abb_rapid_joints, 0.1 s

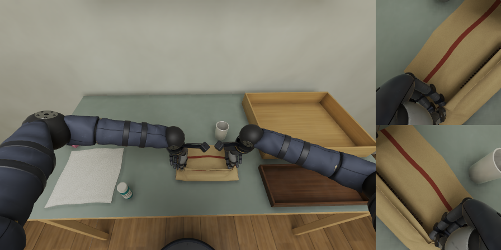R joints 50 46 -74 106 53 -76 46, 440 -183 49, -43 -10 -90, 87 21 -44, 0, tips 14 53 119, 21 54 125, 2 55 125, -13 49 122, -28 51 109. L joints 75 22 -107 99 61 -68 75, 435 29 48, -43 8 -90, -88 17 44, 0, tips 19 -51 119, 24 -60 126, 4 -50 122, -12 -52 122, -27 -53 109. Torso joints 804. Base. Head 0 49. Camera 129 0 673, 66 0 -75, 0 -100 0
T_ROB_R: MoveAbsJ [50.1,46.4,-74.5,106.3,52.9,-76.0,45.9], vmax, fine, tool0;
T_ROB_R: g_MoveTo 0.0;
T_ROB_R: Set_thumb [14.0,53.1,118.8];
T_ROB_R: Set_index [20.8,54.3,125.4];
T_ROB_R: Set_middle [2.1,54.7,125.2];
T_ROB_R: Set_ring [-12.6,48.5,122.0];
T_ROB_R: Set_little [-27.7,50.6,109.4];
T_ROB_L: MoveAbsJ [74.7,22.0,-106.5,98.8,60.7,-67.7,75.1], vmax, fine, tool0;
T_ROB_L: g_MoveTo 0.0;
T_ROB_L: Set_thumb [18.7,-50.7,119.1];
T_ROB_L: Set_index [24.4,-60.1,125.9];
T_ROB_L: Set_middle [3.9,-50.4,122.0];
T_ROB_L: Set_ring [-12.3,-51.8,121.9];
T_ROB_L: Set_little [-27.4,-53.4,109.5];
Set_torso [804.5];
Set_base [0.0,0.0,0.0];
Set_head [0.0,48.7];

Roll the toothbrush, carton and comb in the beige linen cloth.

T_ROB_R: MoveAbsJ [50.4,45.1,-74.7,103.7,53.8,-76.4,44.6], vmax, fine, tool0;
T_ROB_R: Set_thumb [18.7,70.5,108.8];
T_ROB_R: Set_index [19.6,35.4,116.6];
T_ROB_R: Set_middle [4.3,45.3,120.9];
T_ROB_R: Set_ring [-12.6,49.1,122.0];
T_ROB_L: MoveAbsJ [74.3,21.4,-106.4,96.7,62.2,-67.4,73.2], vmax, fine, tool0;
T_ROB_L: Set_thumb [19.4,-68.8,108.5];
T_ROB_L: Set_index [19.6,-39.1,116.9];
T_ROB_L: Set_middle [4.3,-48.8,120.8];
T_ROB_L: Set_ring [-12.3,-51.7,121.9];
T_ROB_L: Set_little [-27.3,-53.4,109.5];
